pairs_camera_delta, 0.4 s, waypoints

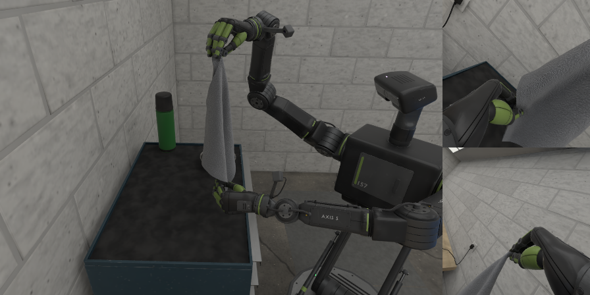R -9 -238 752, -53 84 -13, -47 -42 -78, 0, tips 17 46 124, 23 56 127, 6 43 123, -12 46 122, -28 49 109. L -4 110 895, -46 -36 81, 89 -22 41, 0, tips 17 -40 125, 21 -53 127, 6 -49 126, -13 -46 122, -28 -49 109. Camera 673, 2 -87 -49

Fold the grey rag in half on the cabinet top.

R: position x=-21 y=-20 z=+74 rotation rx=+2.5 ry=+4.4 rz=-1.7 grip=+1 thumb thumb_x=+2 thumb_y=+34 thumb_z=-19 index index_x=-4 index_y=-25 index_z=-11 middle middle_x=-2 middle_y=-6 middle_z=-3 ring ring_x=+0 ring_y=+0 ring_z=+0 little little_x=+0 little_y=+0 little_z=+0 | L: position x=+46 y=-15 z=-12 rotation rx=-17.3 ry=-0.1 rz=-1.6 thumb thumb_x=+4 thumb_y=-37 thumb_z=-20 index index_x=-2 index_y=+23 index_z=-10 middle middle_x=-1 middle_y=+12 middle_z=-7 ring ring_x=+0 ring_y=-1 ring_z=+0 little little_x=+0 little_y=+0 little_z=+0
